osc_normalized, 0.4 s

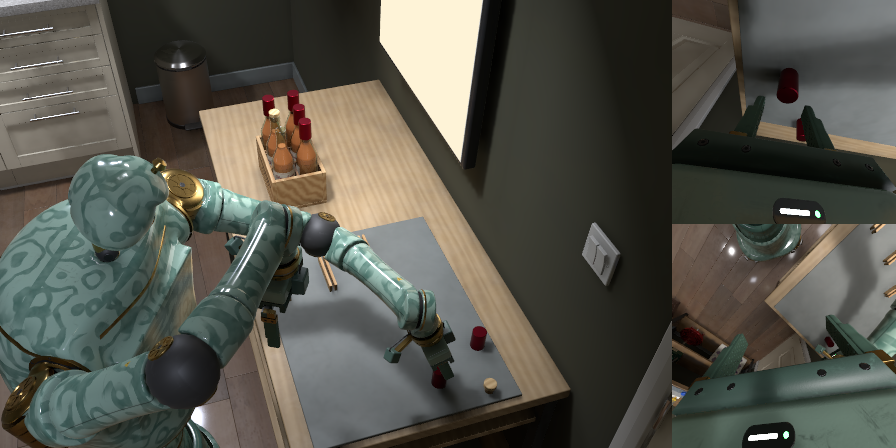R 346 45 1180, 0 0 -100, 0 100 0, 110. L 626 202 908, 30 17 -94, -50 87 0, 52. Base. Camera 632 -703 2161, -18 70 -69, 97 23 -1

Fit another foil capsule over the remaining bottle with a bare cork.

[0.000, 0.000, 0.000, 0.000, 0.000, 0.000, -1.00, -0.012, 0.017, -0.146, 0.000, 0.000, 0.000, 0.06, 0.000, 0.000, 0.000]
